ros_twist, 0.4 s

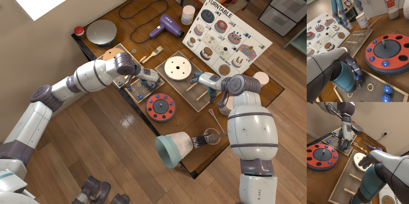R 899 -215 904, 1 0 -100, 38 92 0, 119, tips 21 -14 151, 30 130 153, 6 130 154. L 842 60 783, 0 0 -100, -61 79 0, 11, tips 21 -41 153, 34 -72 155, 9 -74 154. Base. Camera 481 -184 1695, 29 18 -94, 51 -86 -1

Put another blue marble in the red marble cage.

right_twist: {linear: {x: 0.000, y: 0.000, z: 0.000}, angular: {x: 0.00, y: 0.00, z: 0.00}}
right_gripper: {position: 0.119}
right_thumb: {thumb_x: 0.000, thumb_y: 0.000, thumb_z: 0.000}
right_index: {index_x: 0.000, index_y: 0.000, index_z: 0.000}
right_middle: {middle_x: 0.000, middle_y: 0.000, middle_z: 0.000}
left_twist: {linear: {x: 0.000, y: 0.000, z: 0.021}, angular: {x: 0.00, y: 0.00, z: 0.00}}
left_gripper: {position: 0.000}
left_thumb: {thumb_x: 0.000, thumb_y: 0.000, thumb_z: 0.000}
left_index: {index_x: 0.000, index_y: 0.000, index_z: 0.000}
left_middle: {middle_x: 0.000, middle_y: 0.000, middle_z: 0.000}
cmd_vel: {linear: {x: 0.000, y: 0.000}, angular: {z: 0.000}}
